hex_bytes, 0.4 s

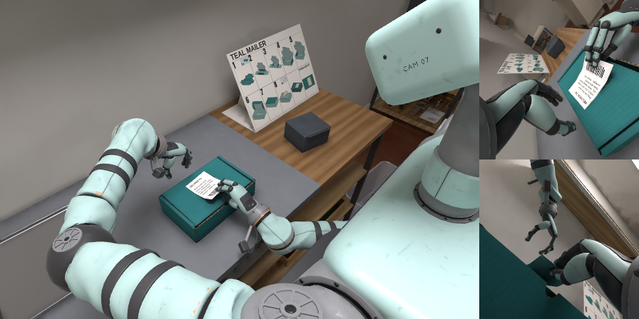R -55 628 550, -67 38 64, -25 -92 29, 0, tips 13 35 103, 18 41 105, 6 43 105. L -169 587 585, -10 99 9, -67 0 -74, 44, tips 13 -12 105, 17 -68 106, 4 -68 105. Base. Camera 1575, 0 68 73, 100 0 0

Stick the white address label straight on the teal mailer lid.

81680781880379982BFFF80E8077F68008008007FA7F57EB80080080080080080073F800800800800800800800800800800800800
